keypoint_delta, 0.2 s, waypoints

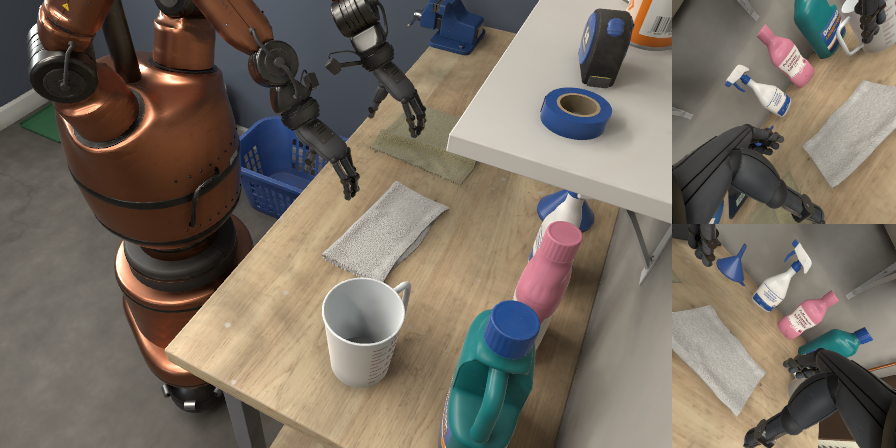R -3 643 743, -1 100 0, 82 1 -58, 81, tips 13 -10 103, 18 88 105, 4 89 105, -11 90 102. L 116 642 904, -1 100 1, -81 -1 58, 81, tips 13 11 103, 18 -89 104, 3 -90 106, -11 -90 103. Camera 1705, 1 72 70, 100 -1 0

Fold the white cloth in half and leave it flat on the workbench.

done
